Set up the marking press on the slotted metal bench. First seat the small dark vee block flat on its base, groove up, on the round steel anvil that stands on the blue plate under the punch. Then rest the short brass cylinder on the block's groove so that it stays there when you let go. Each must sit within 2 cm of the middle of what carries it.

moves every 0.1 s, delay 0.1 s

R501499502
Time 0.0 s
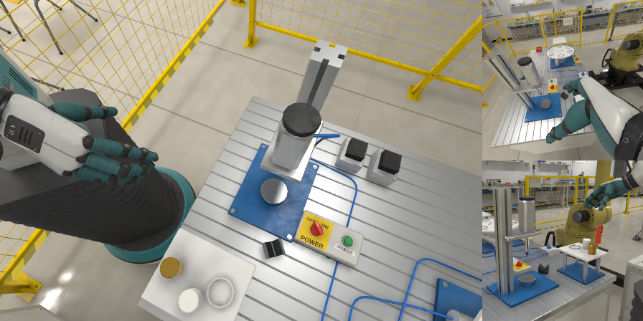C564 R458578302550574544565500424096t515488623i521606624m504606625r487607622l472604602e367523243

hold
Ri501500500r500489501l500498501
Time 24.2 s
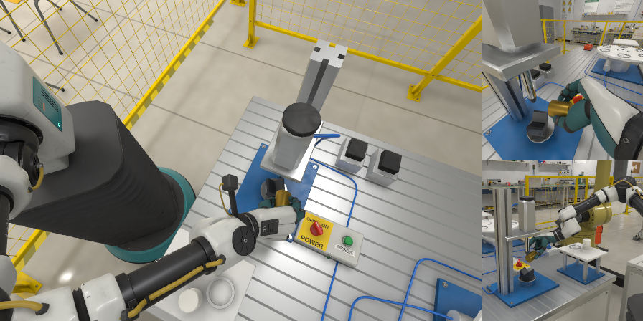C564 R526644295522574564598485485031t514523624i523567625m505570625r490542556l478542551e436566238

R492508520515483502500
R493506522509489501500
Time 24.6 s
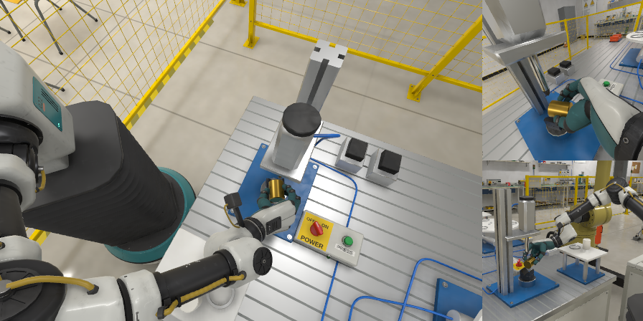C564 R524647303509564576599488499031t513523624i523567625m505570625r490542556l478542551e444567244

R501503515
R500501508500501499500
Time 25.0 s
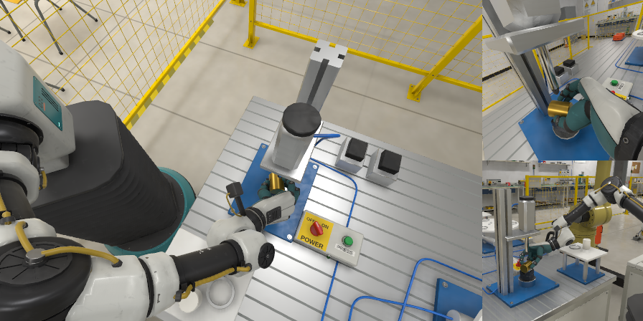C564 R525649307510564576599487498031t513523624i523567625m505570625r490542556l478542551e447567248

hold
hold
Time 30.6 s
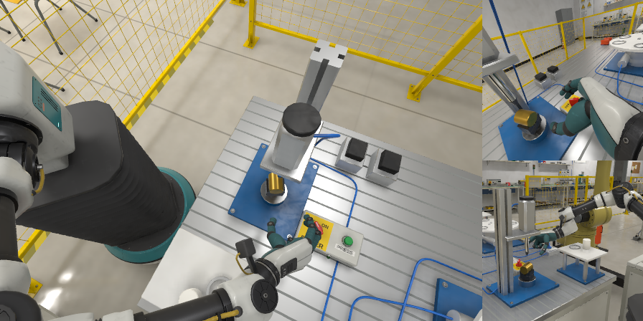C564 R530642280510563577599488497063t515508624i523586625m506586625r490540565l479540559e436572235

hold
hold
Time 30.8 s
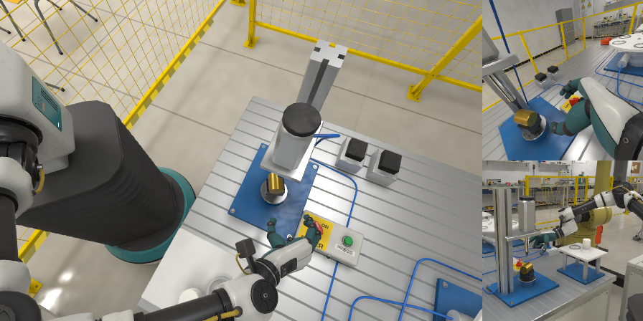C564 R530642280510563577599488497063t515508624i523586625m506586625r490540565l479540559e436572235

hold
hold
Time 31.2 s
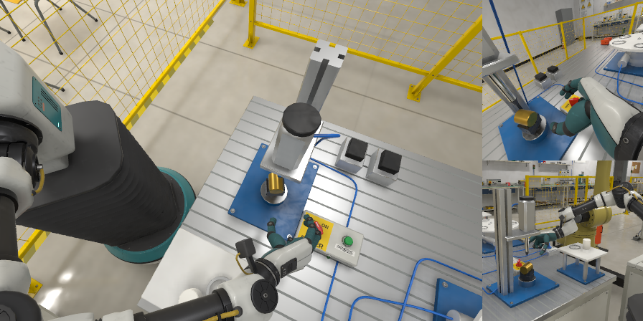C564 R530642280510563577599488497063t515508624i523586625m506586625r490540565l479540559e436572235

done
